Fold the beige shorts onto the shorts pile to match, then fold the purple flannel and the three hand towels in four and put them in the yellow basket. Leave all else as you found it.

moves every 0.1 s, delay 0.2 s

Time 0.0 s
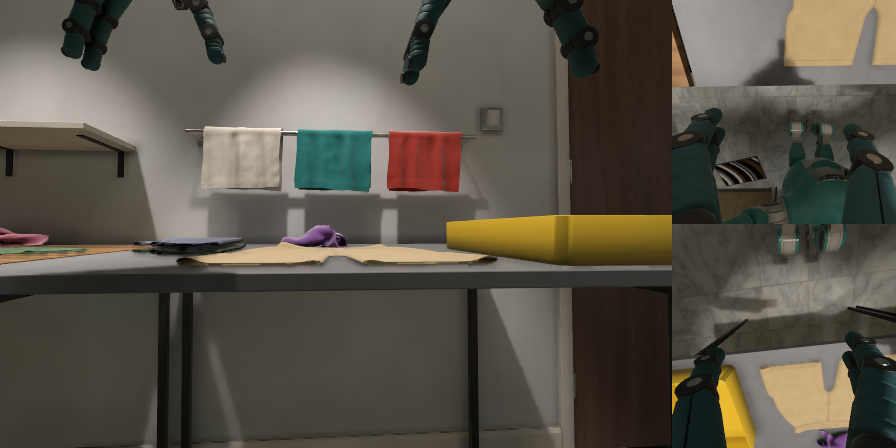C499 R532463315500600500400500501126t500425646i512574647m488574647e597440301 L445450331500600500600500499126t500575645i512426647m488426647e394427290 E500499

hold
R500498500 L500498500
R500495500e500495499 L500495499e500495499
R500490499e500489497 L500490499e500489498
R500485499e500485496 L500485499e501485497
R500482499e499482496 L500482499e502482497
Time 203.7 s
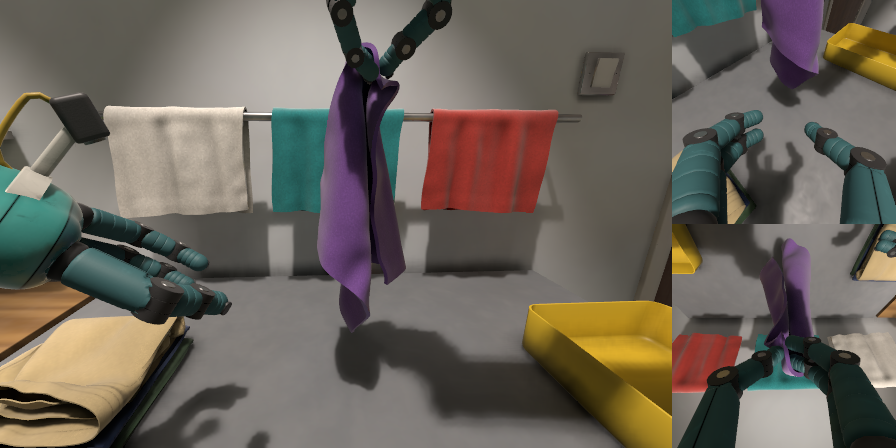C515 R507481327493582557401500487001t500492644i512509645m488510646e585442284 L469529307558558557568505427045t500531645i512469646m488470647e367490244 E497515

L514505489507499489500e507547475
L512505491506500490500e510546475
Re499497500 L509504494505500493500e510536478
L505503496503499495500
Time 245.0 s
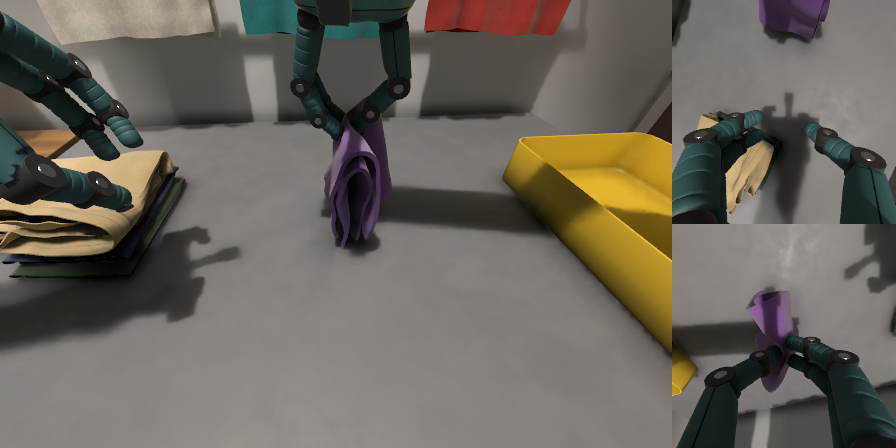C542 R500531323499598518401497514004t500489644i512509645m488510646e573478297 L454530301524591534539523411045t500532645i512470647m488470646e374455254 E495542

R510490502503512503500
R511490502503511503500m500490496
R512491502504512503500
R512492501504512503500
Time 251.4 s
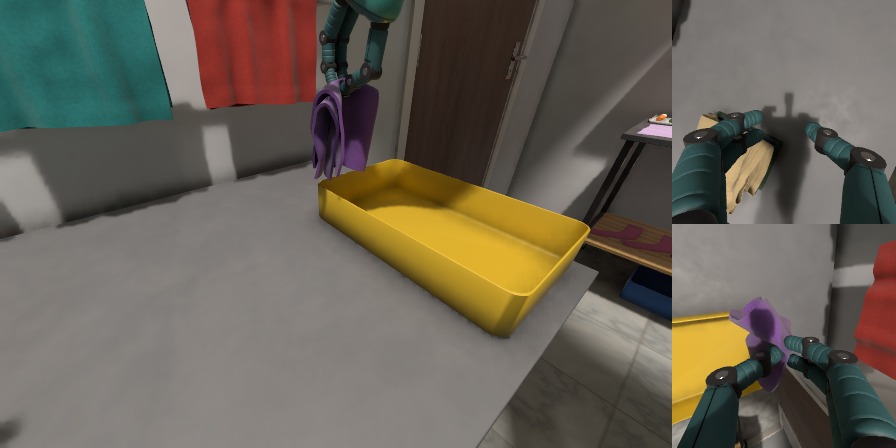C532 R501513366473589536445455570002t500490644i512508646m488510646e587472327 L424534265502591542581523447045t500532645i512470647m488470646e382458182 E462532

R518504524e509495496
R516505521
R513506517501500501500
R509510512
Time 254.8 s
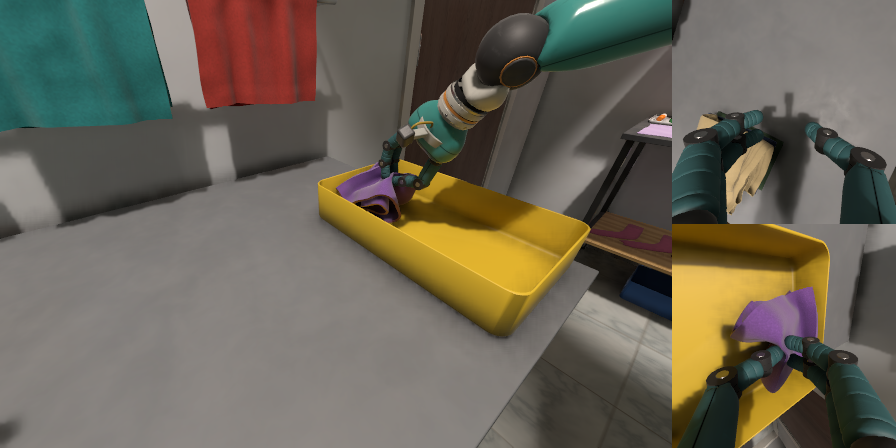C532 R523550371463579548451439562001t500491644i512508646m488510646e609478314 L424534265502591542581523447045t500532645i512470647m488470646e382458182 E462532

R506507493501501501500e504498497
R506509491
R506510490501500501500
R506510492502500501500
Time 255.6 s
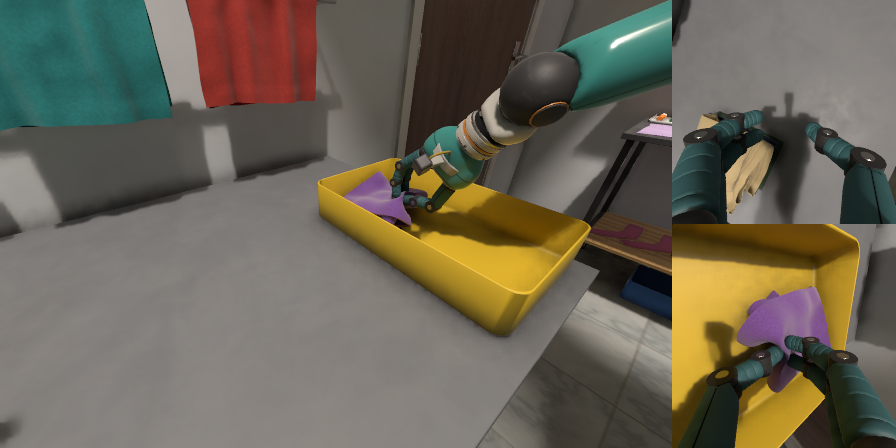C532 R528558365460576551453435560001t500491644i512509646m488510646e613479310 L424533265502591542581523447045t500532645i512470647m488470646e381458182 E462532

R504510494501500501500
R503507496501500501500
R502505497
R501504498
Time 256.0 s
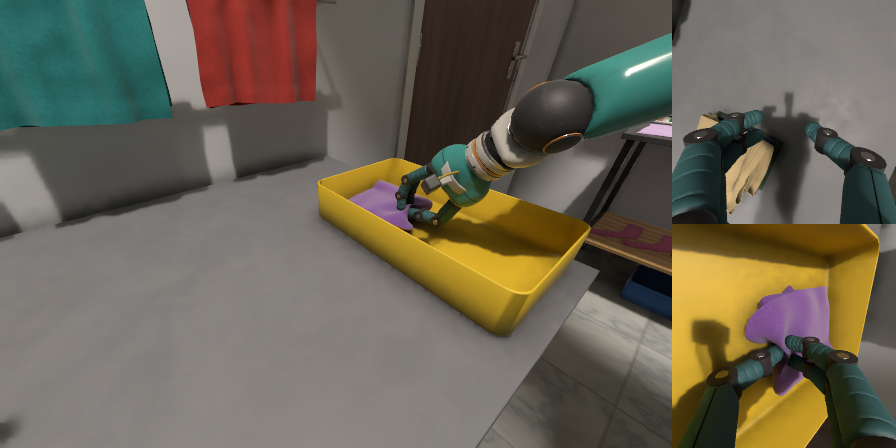C532 R530562362459575553454433559001t500491644i512509646m488509646e615482308 L424533265502591542581523447045t500532645i512470647m488470646e381458182 E462532

Rt500512494
hold
hold
R499497502499500499500
R498492504498500498500
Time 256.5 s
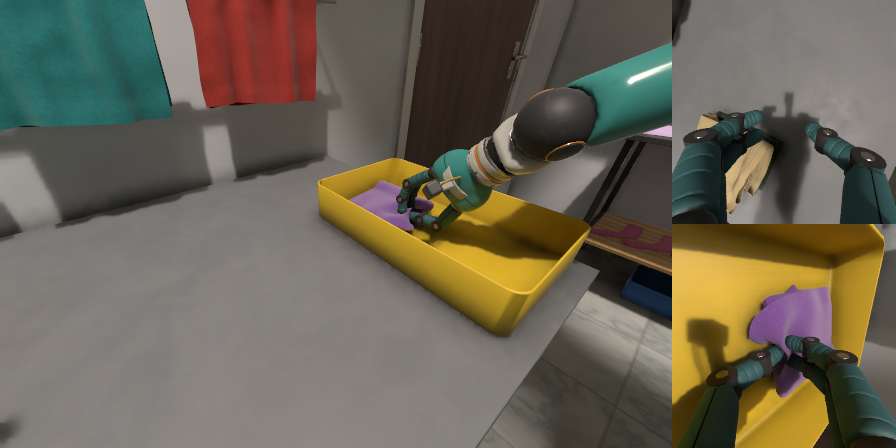C532 R530563362459574553455433559002t500490644i512509646m488509646e616484307 L424533265502591542581523447045t500532645i512470647m488470646e382458182 E462532

R495487507497500497500
R493482509495500497500
R494478509494500496500
R494474508494500494500
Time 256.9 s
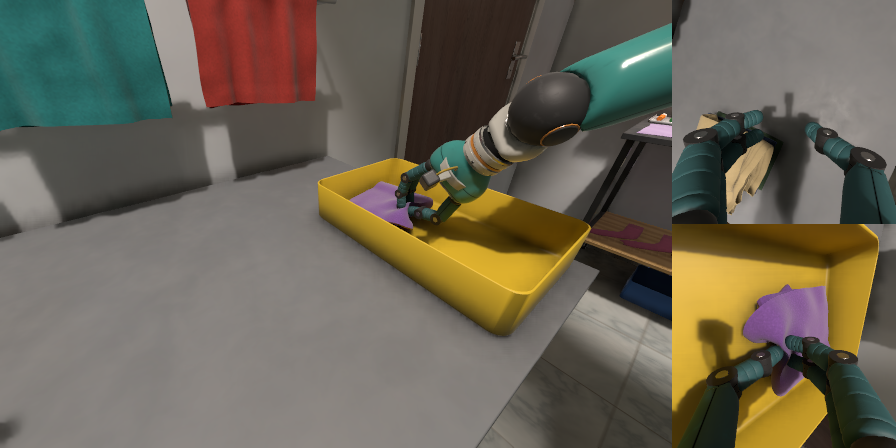C532 R529560363461577551453436560001t500490644i512509646m488509646e614480309 L424533265502591542581523447045t500532645i512470647m488470646e381458182 E462532

R496473506494498493500
R498472503494496493500
R499469501494493492500
R499466501495491491500
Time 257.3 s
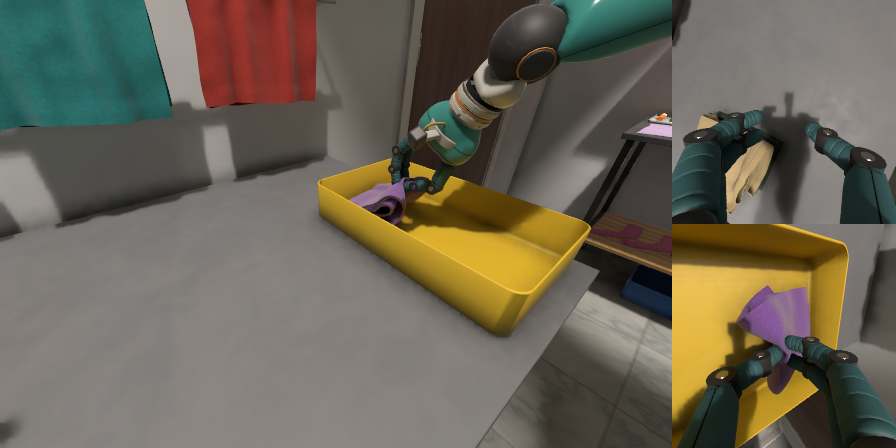C532 R527549366467584543447446565001t500490644i512508646m488509646e610472313 L424533265502591542581523447045t500532645i512470647m488470646e382458182 E462532

R499469501496490490500
R499473501496489490500
R499481500497488491500
R500489500499487492500
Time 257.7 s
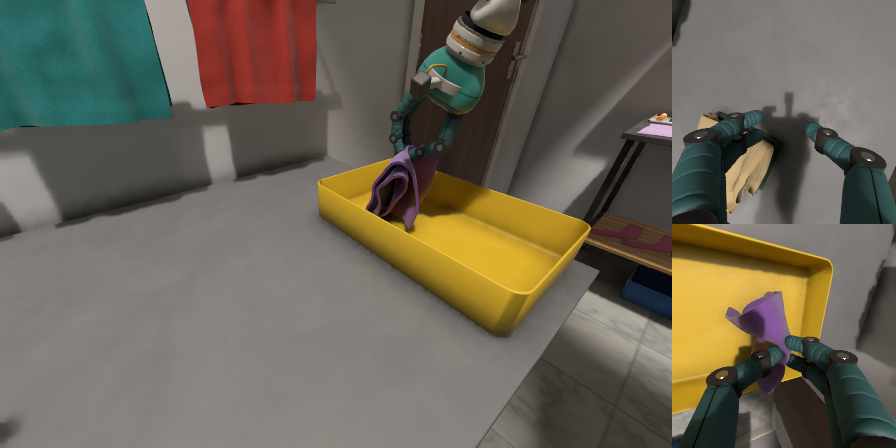C532 R527536367474591533433458561001t500490644i512508646m488508646e607465315 L424533265502591542581523447045t500532645i512470647m488470646e382458182 E462532

R500495500500485494500
R500497500502484495500
R500497500503484495500
R500497499502483495500
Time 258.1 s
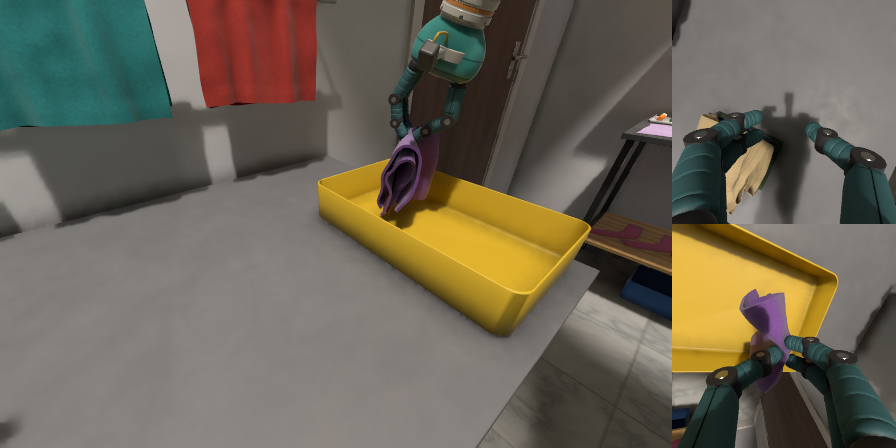C532 R527530366479594526417469547001t500490644i512508646m488508646e605465317 L424533265502591542581523447045t500532645i512470647m488470646e382458182 E462532

R500498499502483495500
R500498500503484495500
R501498500503484496500
R501498500502483496500
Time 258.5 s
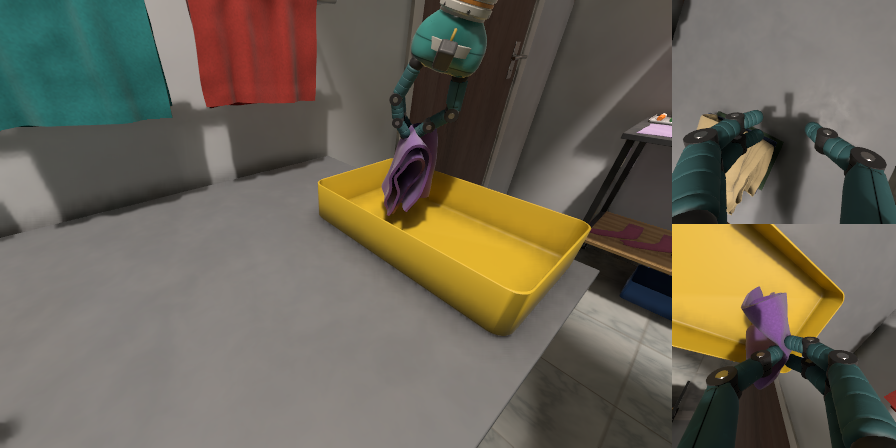C532 R527529366480595524407473526001t500490644i512508646m488507646e605465317 L424533265502591542581523447045t500532645i512470647m488470646e382458182 E462532

R501498499502483495500
R500498499503484495500
R500499499503484495500
R500499499502483495500e498497501
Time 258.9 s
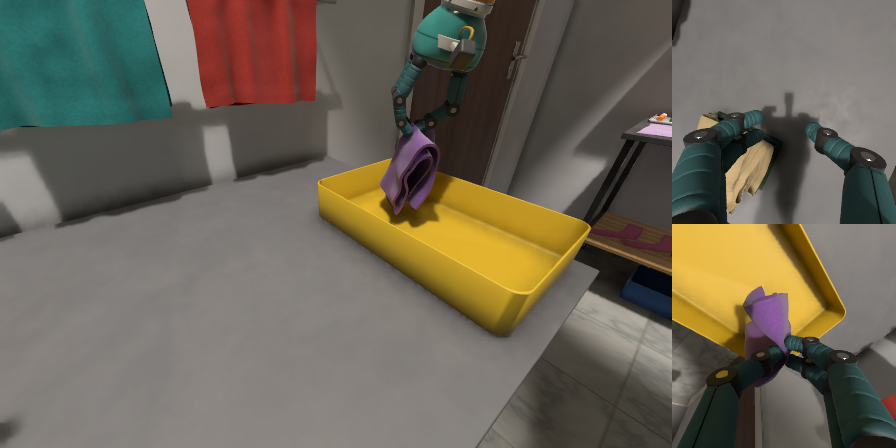C532 R527528366480595523402479500000t500490644i512508646m488507646e604464317 L424533265502591542581523447045t500532645i512470647m488470646e381458182 E462532

R500499500502483495500
R501499500503484495500
R501501499502484495500
R501499500502483495500
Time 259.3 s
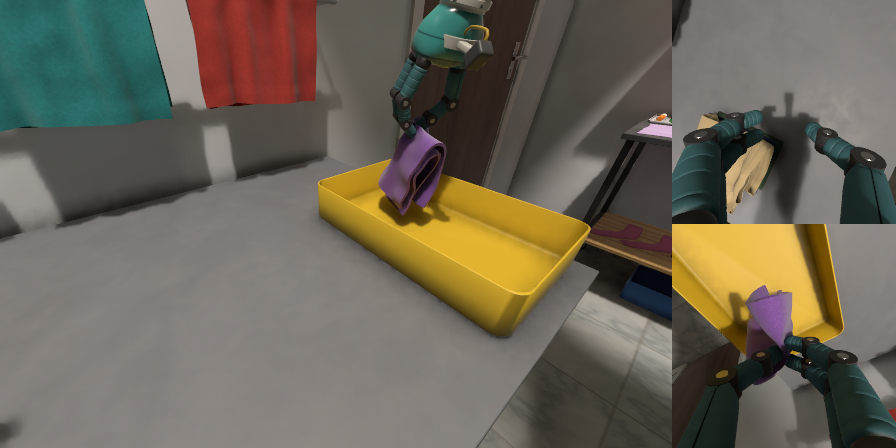C532 R528527366482596522405488471000t500490644i512508646m488507646e604464318 L424533265502591542581523447045t500532645i512470647m488470646e382458182 E462532

R500499500502483496500
R500499500503484496500
R500500500503484496500
R500500500504483496500
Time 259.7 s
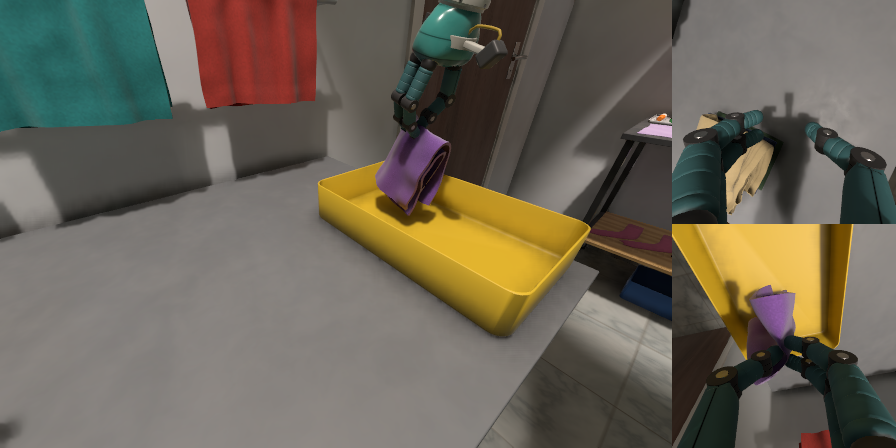C532 R528527365483596521415496448000t500491644i512508646m488507646e603464318 L424534265502591542581523447045t500532645i512470647m488470646e382458182 E462532

R499500500504483496500
R499500500504484496500
R499500501504484497500
R499500502504483497500
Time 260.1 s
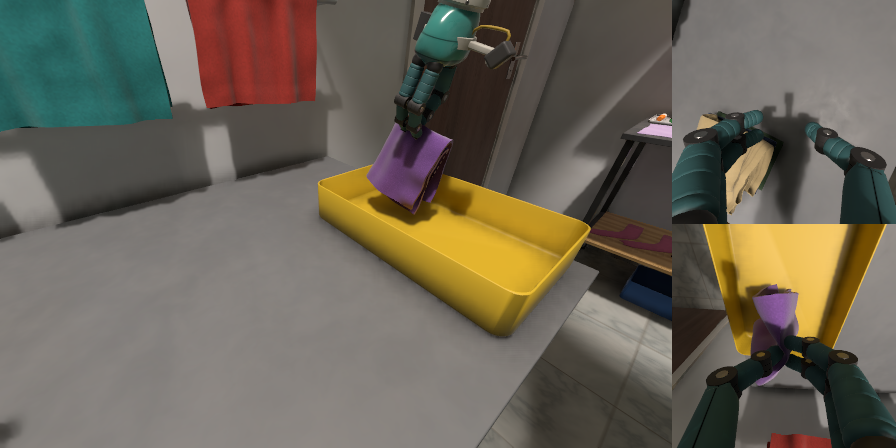C532 R528527366484596522431504428000t500491644i512508646m488507646e603464318 L424533265502591542581523447045t500532645i512470647m488470646e382458182 E462532

R499500502505483497500
R498500502505484497500
R498500502504484496500
R498500502504484496500
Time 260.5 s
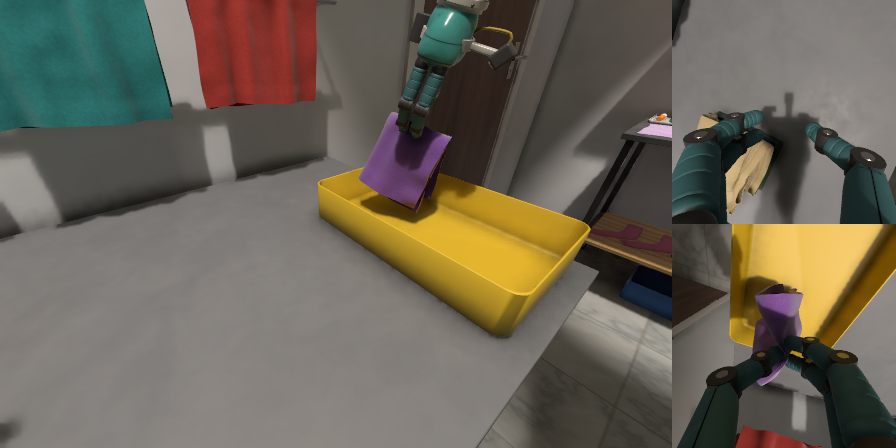C532 R527527366482596524452513413000t500491644i512508646m488507646e603464318 L424534265502591542581523447045t500532645i512470647m488470646e382458182 E462532

R498500503504483497500
R498500503504483497500
R498500503505484497500
R498500503505484497500
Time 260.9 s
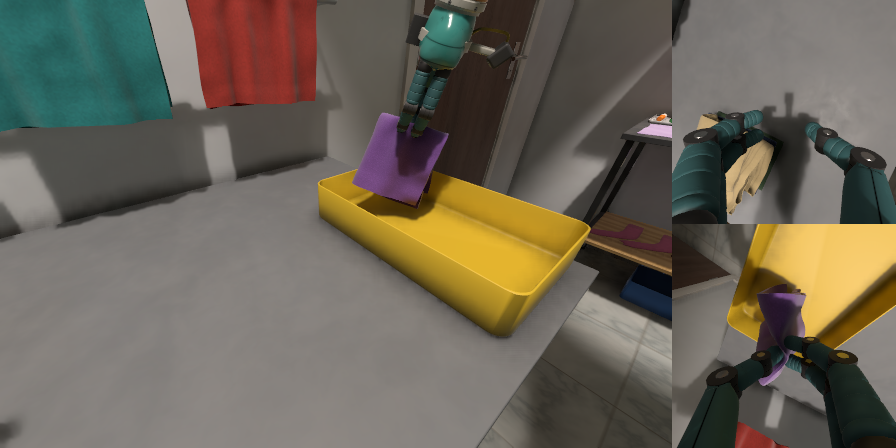C532 R526527367482595525476520405000t500491644i512508646m488507646e603465318 L424534265502591542581523447045t500532645i512470647m488470646e382458182 E462532

R498500503504483497500
R497500503504483497500
R497500503506484497500
R497500504507485497500
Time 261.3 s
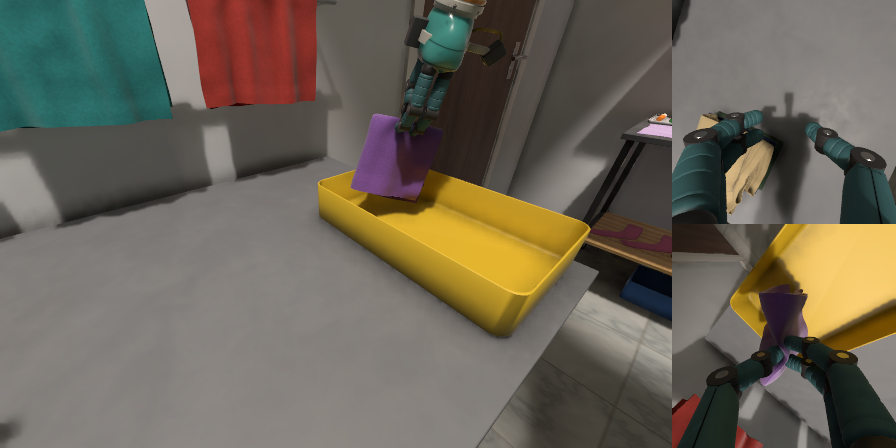C532 R525527369480594527498527404000t500491644i512508646m488507646e603465318 L424534265502591542581523447045t500532645i512470647m488470646e382458182 E462532

R497501504508485497500
R496501504508485497500
R496501505508485497500
R495502506507485498500
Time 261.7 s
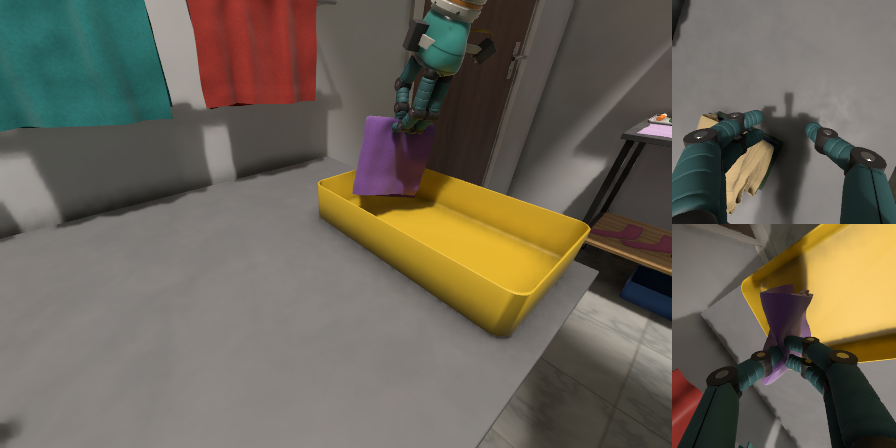C532 R524528371477592531525536410000t500491644i512508646m488507645e603465318 L424534265502591542581523447045t500532645i512470647m488470646e382458182 E462532

R496502505507486498500i500490496
R496501504506488498500
R497501503504491498500
R498501503503494499500
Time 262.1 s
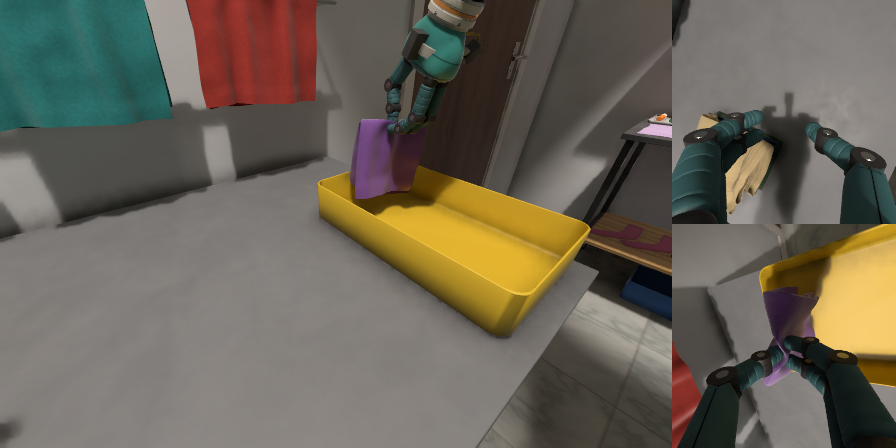C532 R522528373473590535544543421000t500491644i512508646m488507645e603466318 L424534265502591542581523447045t500532645i512470647m488470646e382458182 E462532

R499500502502497500500
hold
hold
hold
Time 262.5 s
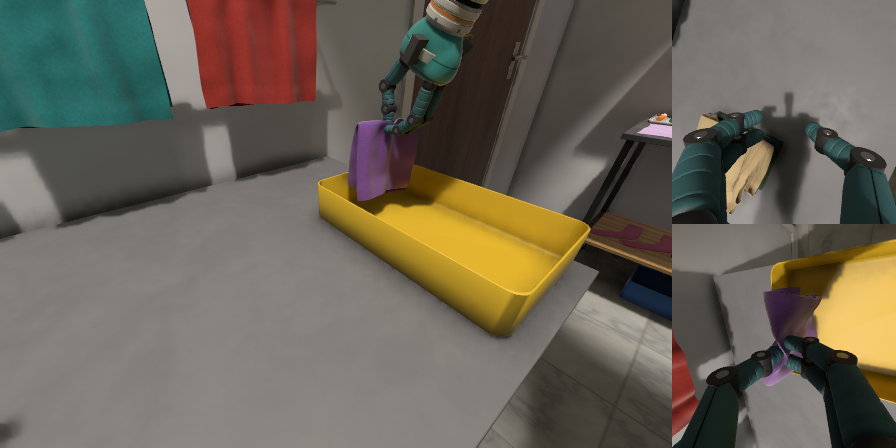C532 R521529374471588537554547430000t500491644i512508646m488507645e603466318 L424534265502591542581523447045t500532645i512470647m488470646e382458182 E462532

hold
hold
hold
hold
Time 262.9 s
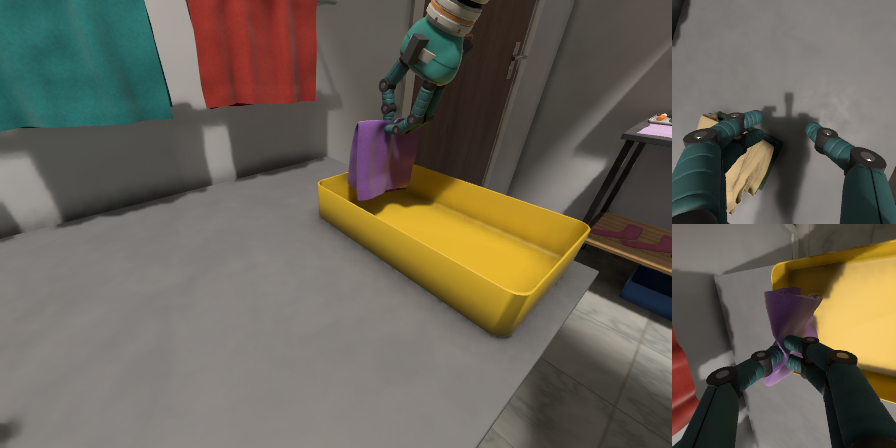C532 R521529374471588537554547430000t500491644i512508646m488507645e603466318 L424534265502591542581523447045t500532645i512470647m488470646e382458182 E462532

hold
hold
hold
hold
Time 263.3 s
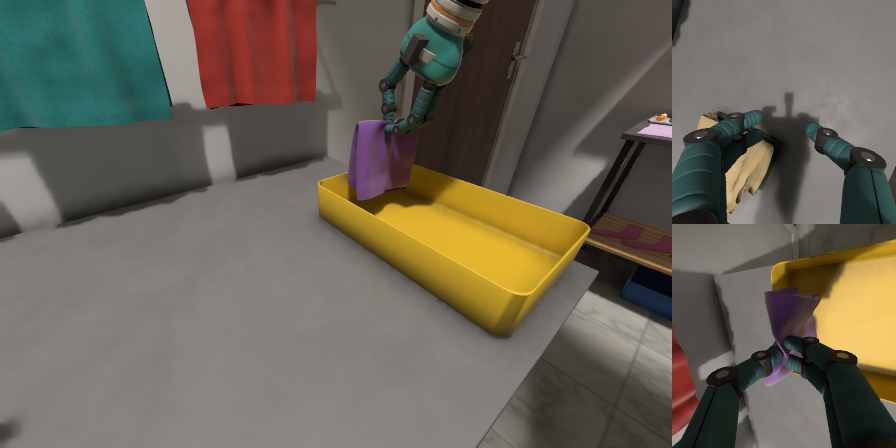C532 R521529374471588537554547430000t500491644i512508646m488507645e603466318 L424534265502591542581523447045t500532645i512470647m488470646e382458182 E462532

hold
hold
hold
hold
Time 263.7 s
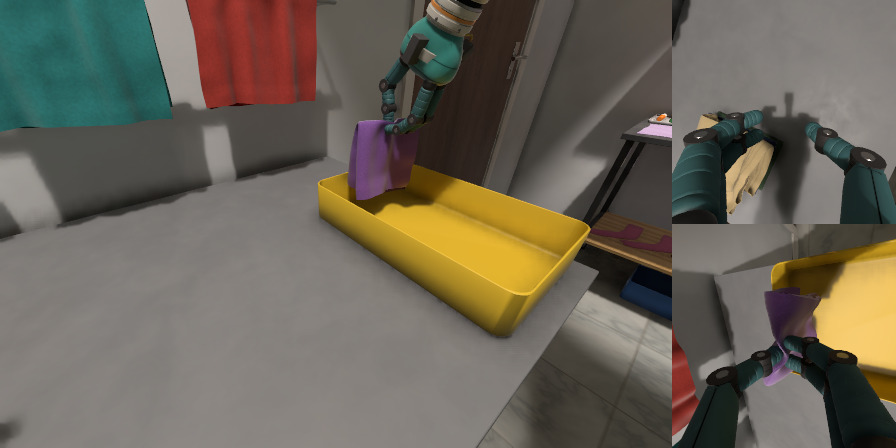C532 R521529374471588537554547430000t500491644i512508646m488507645e603466318 L424534265502591542581523447045t500532645i512470647m488470646e382458182 E462532

hold
R498501503
R495503507
R492505510501500500500
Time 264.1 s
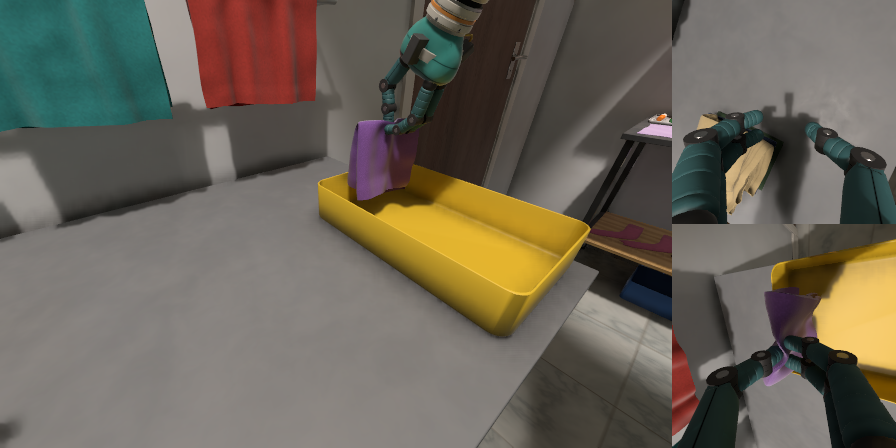C532 R521529374471588537554547430000t500491644i512508646m488507645e603466318 L424534265502591542581523447045t500532645i512470647m488470646e382458182 E462532

R491506512502500501500
R492508511502500501500e492506505
R494510508502500501500
R498511502502500502500
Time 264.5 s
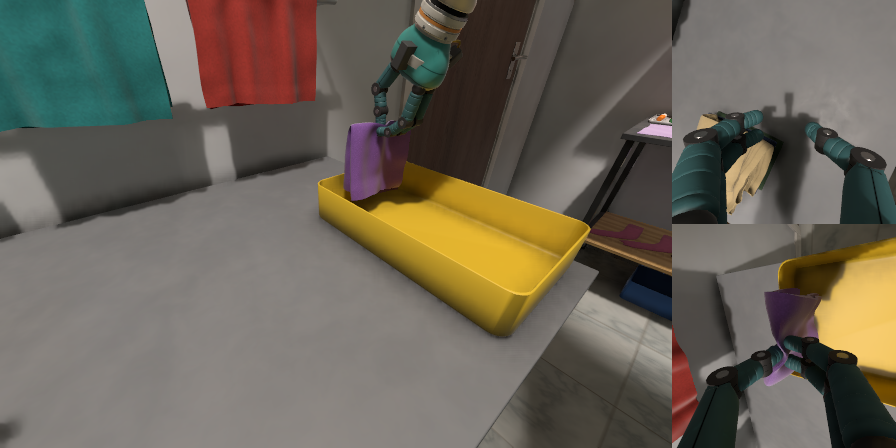C532 R518530378470588538554548431000t500491644i512508646m488507645e600470320 L424534265502591542581523447045t500532645i512470647m488470646e382458182 E462532

R502513496502500502500
R506514492503500502500
R509515488503499502500
R510515487502499502500
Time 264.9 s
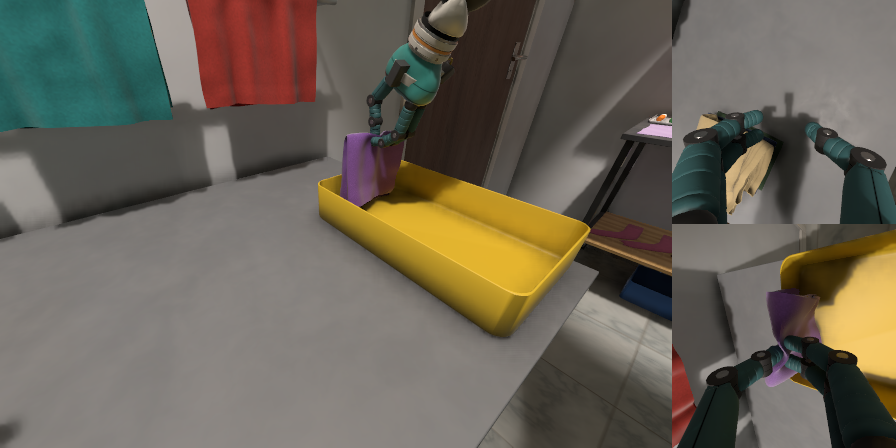C532 R517536380468586540552551432000t500491644i512508646m488507645e600472321 L424534265502591542581523447045t500532645i512470647m488470646e382458182 E462532

R509515488502500502500
R509515489503500502500
R509514490
R508514490502500501500
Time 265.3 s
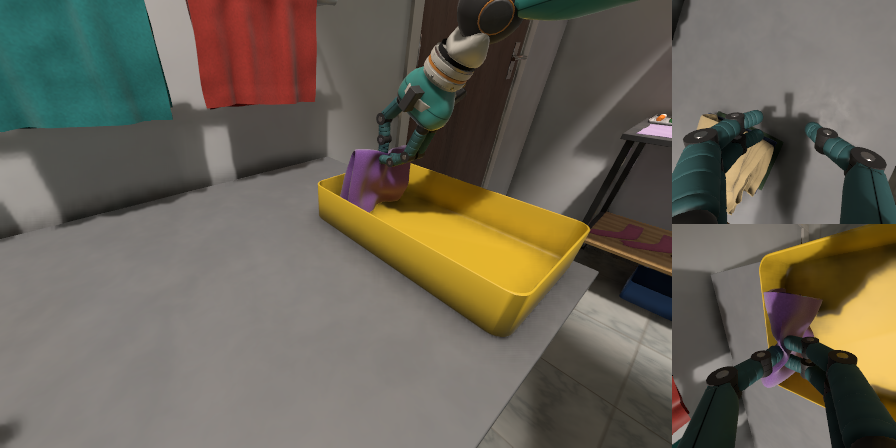C532 R520542375466583544551556434000t500491644i512508646m488507645e604472317 L424534265502591542581523447045t500532645i512470647m488470646e382458182 E462532

R507515490503500502500
R508515490503500502500
R508514491502500502500
R508515491502500502500
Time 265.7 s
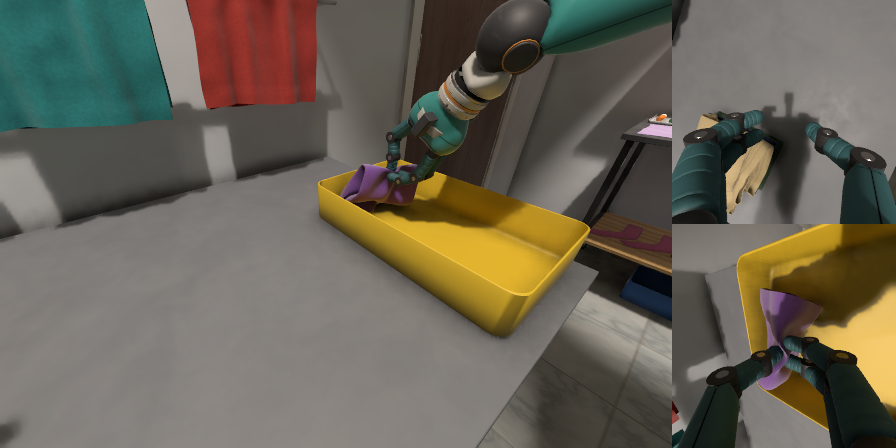C532 R523548371464581546550559436000t500491644i512508646m488507645e608472315 L424534265502591542581523447045t500532645i512470647m488470646e382458182 E462532

R507516491502500502500
R507515491502500502500
R507515492503500502500
R506514492503500501500
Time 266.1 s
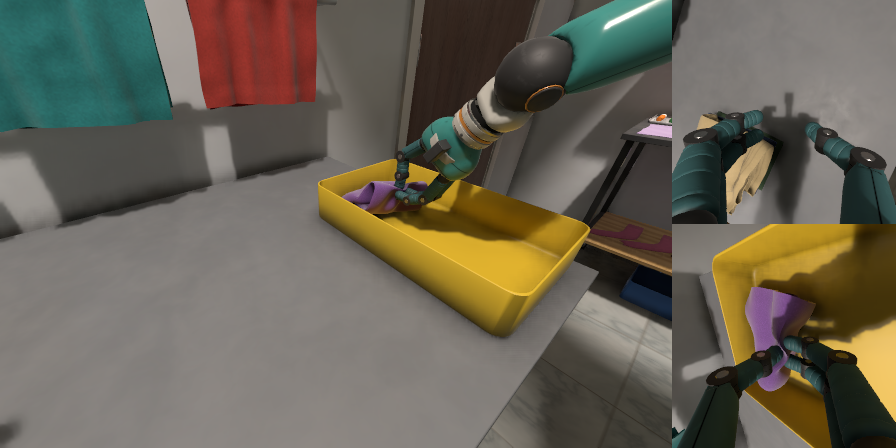C532 R527555366461578549548563439000t500491644i512508646m488507645e611474312 L424534265502591542581523447045t500532645i512470647m488470646e382458182 E462532

R505512493502500501500
R504510495501500501500
R503507497501500501500
R501503498
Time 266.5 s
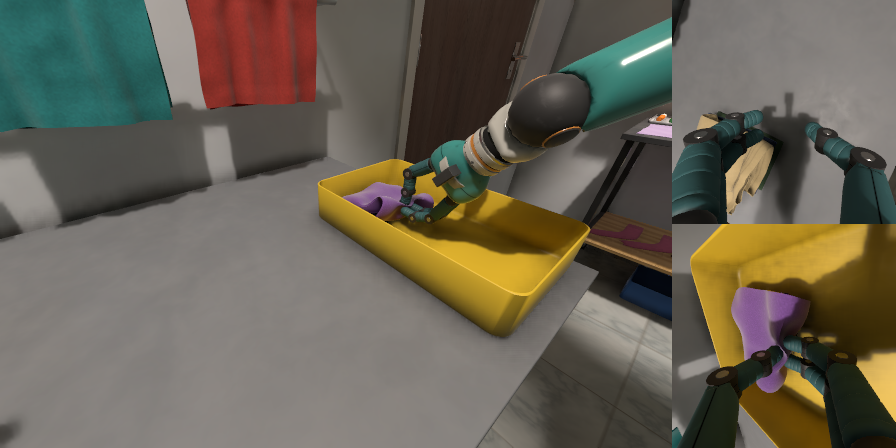C532 R530561363459575552546566441000t500491644i512508646m488507645e613478310 L424534265502591542581523447045t500532645i512470647m488470646e382458182 E462532

hold
hold
hold
hold
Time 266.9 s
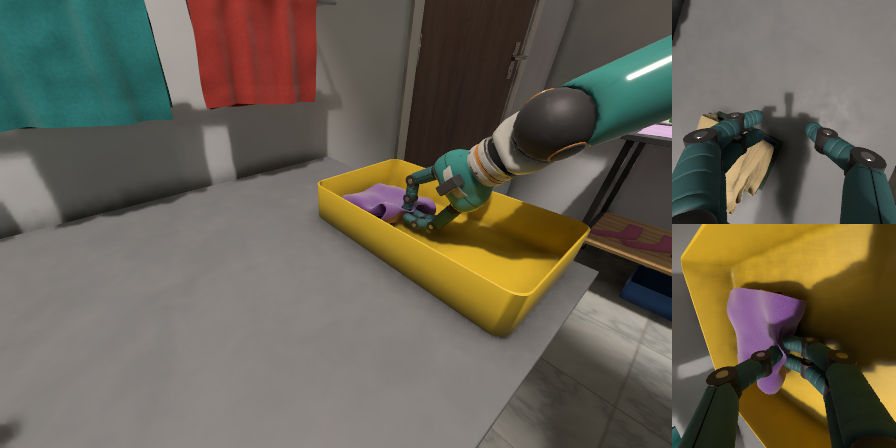C532 R531563362459574553546567441000t500491644i512508646m488507645e614480309 L424534265502591542581523447045t500532645i512470647m488470646e382458182 E462532

R499496501499500499500
R498492503
R497486504498500498500
R496481505497500498500
R495477507497500497500
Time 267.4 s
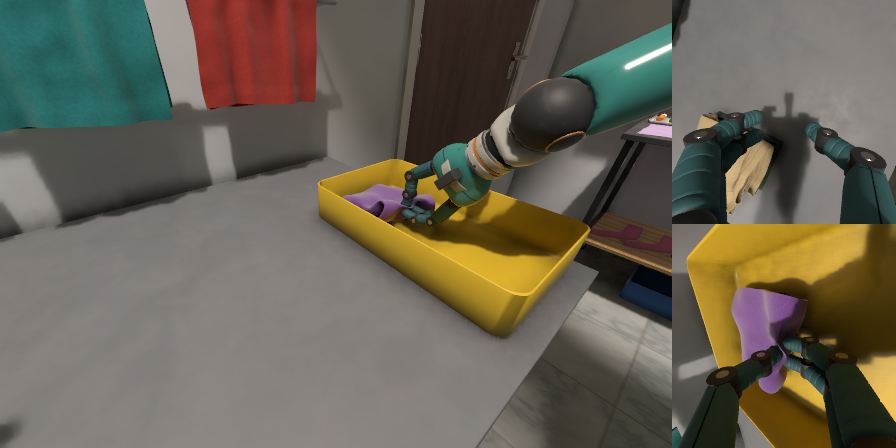C532 R530561362460575552546566440000t500491644i512508646m488507645e614478310 L424534265502591542581523447045t500532645i512470647m488470646e382458182 E462532

R494476507496500496500
R494475507495499497500
R494474507496499497500
R495474507497500497500
